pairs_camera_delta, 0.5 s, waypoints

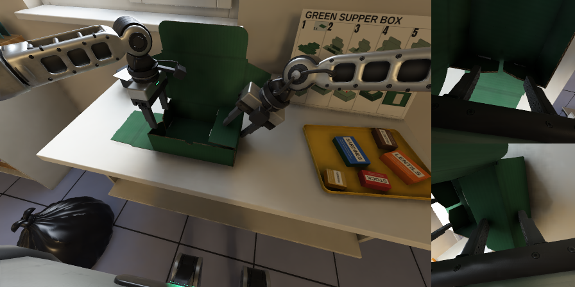R 56 -45 488, -54 43 72, 81 51 30, 50. L -166 -86 519, 1 63 78, -22 76 -61, 73. Base. Camera 427, 0 -64 -77

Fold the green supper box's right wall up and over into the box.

R: position x=-7 y=+13 z=+32 rotation rx=-3.3 ry=+26.4 rz=-20.2 grip=-1 | L: position x=-2 y=+11 z=+12 rotation rx=-0.6 ry=-0.5 rz=+0.6 grip=+1 | base forward=+0 left=+0 turn_left=+0.0
